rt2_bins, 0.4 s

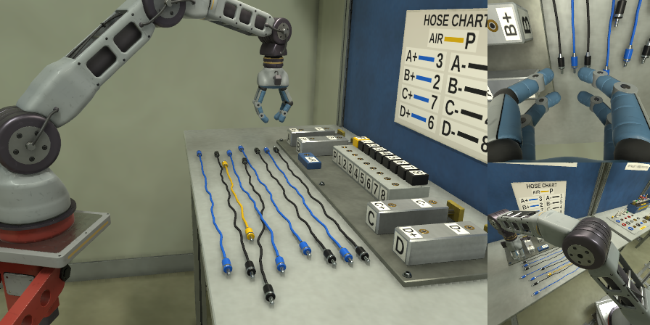R 839 -453 113, 0 1 -100, -33 94 1, 30, tips 18 -26 147, 18 20 147, -18 20 147, -18 -20 147. Base. Camera -469 -620 402, 93 18 -32, 19 -98 0

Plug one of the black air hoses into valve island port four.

0 135 118 112 128 129 130 210 128 129 129 128 128 128 128 128 128 128 128 128 128 128 128
